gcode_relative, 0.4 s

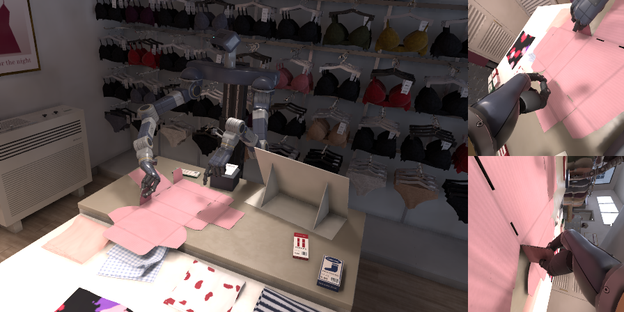R 749 -120 55, 70 -11 -71, 15 99 0, 0, tips 16 39 124, 22 51 126, 8 51 124, -10 43 56, -22 42 51. L 622 163 136, -4 9 -100, -93 36 7, 0, tips 33 -78 94, 29 -109 121, 6 -40 64, -10 -37 59, -22 -38 55. Base. Camera 1813 570 820, -88 -25 -41, -30 95 7

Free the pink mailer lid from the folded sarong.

T1 G91 G1 X-0.7 Y-3.4 Z0.1 A0.0 B0.0 C0.3 S0.1
T2 G91 G1 X0.0 Y0.0 Z0.0 A0.0 B0.0 C0.0 S0.1
